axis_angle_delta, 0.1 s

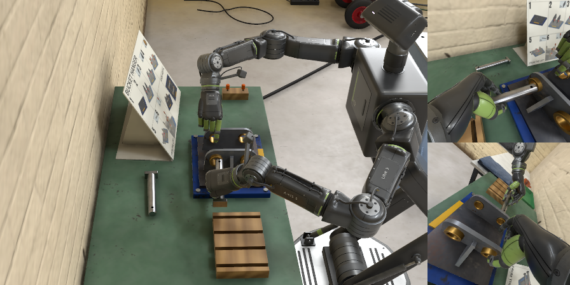R 559 17 963, -1 1 -100, -2 100 1, 41, tips 15 8 124, 15 85 126, 6 43 74, -10 40 66, -21 40 59. L 551 235 934, -8 -56 -82, -100 3 8, 9, tips 16 -30 124, 15 -63 125, 7 -45 63, -10 -43 56, -22 -41 51. Base. Camera 645 1501 2072, -4 -79 -61, -100 3 3

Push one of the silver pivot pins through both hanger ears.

right position: 0.0 0.0 0.0; gripper: 4.1; thumb: 0.0 0.0 0.0; index: 0.0 0.0 0.0; middle: 0.0 0.0 0.0; ring: 0.0 0.0 0.0; little: -0.1 0.0 0.0
left position: 0.0 0.9 0.2; rotation: -0.47 0.00 0.88 0.1; gripper: 0.0; thumb: 0.4 -2.5 -0.9; index: 0.5 2.5 -1.0; middle: 0.0 0.0 0.0; ring: 0.0 0.0 0.0; little: 0.0 0.0 0.0
base: 0.0 0.0 0.0
